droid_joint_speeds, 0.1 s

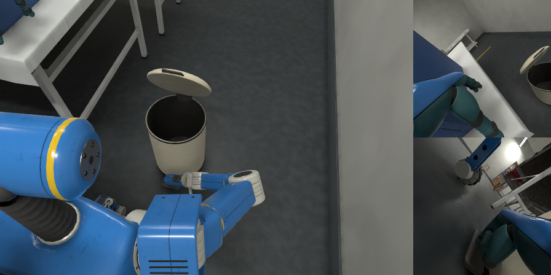R joints 50 35 -106 74 -160 -14 -159, 439 -34 29, 18 23 -96, -1 97 23, 0, tips 21 44 80, 17 49 125, 6 44 74. L joints -8 128 51 96 117 -86 32, 441 299 806, 0 0 -100, -100 0 0, 96, tips 15 12 123, 21 -106 124, 4 -106 125. Torso joints 42. Base. Camera -25 -290 1220, 54 11 -84, 24 -97 3

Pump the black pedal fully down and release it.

[0.00, -0.02, -0.01, -0.04, 0.00, -0.03, 0.01, 1.00, 0.000, 0.000, 0.000, 0.000, 0.000, 0.000, 0.000, 0.000, 0.000, 0.00, 0.00, 0.00, 0.00, 0.00, 0.00, 0.00, 0.00, 0.000, 0.000, 0.000, 0.000, 0.000, 0.000, 0.000, 0.000, 0.000, 0.000, 0.000, 0.000, 0.00]
